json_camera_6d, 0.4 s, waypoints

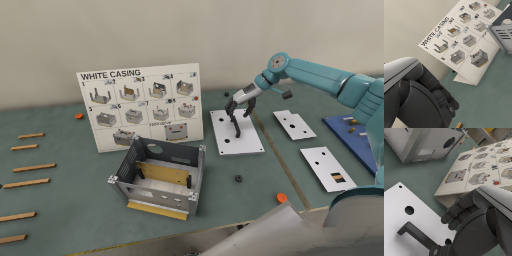R 186 -51 678, 0 66 75, -100 6 -6, 38, tips 15 20 124, 21 73 125, 4 73 125. L -463 138 400, 11 41 91, -32 88 -36, 0, tips 21 -44 80, 18 -47 124, 6 -43 74. Base. Head -26 48. Camera 1422, 0 -66 -75
{"right": {"position": [0.186, -0.051, 0.678], "rotation": [0.088, 0.746, -0.661, -0.996, 0.064, -0.059], "gripper": 0.038, "thumb": [0.015, 0.020, 0.124], "index": [0.021, 0.073, 0.125], "middle": [0.004, 0.073, 0.125]}, "left": {"position": [-0.463, 0.138, 0.400], "rotation": [0.942, 0.252, -0.224, -0.320, 0.876, -0.361], "gripper": 0.000, "thumb": [0.021, -0.044, 0.080], "index": [0.018, -0.047, 0.124], "middle": [0.006, -0.043, 0.074]}, "base": [0.000, 0.000, 0.000], "head": [-0.461, 0.845]}

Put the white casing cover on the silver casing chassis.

{"right": {"position": [0.185, -0.028, 0.704], "rotation": [0.089, 0.747, -0.658, -0.996, 0.067, -0.059], "gripper": 0.038, "thumb": [0.015, 0.021, 0.124], "index": [0.021, 0.071, 0.125], "middle": [0.004, 0.072, 0.125]}, "left": {"position": [-0.464, 0.138, 0.400], "rotation": [0.942, 0.252, -0.224, -0.320, 0.876, -0.361], "gripper": 0.000, "thumb": [0.021, -0.044, 0.081], "index": [0.017, -0.048, 0.125], "middle": [0.006, -0.043, 0.074]}, "base": [0.000, 0.000, 0.000], "head": [-0.460, 0.846]}
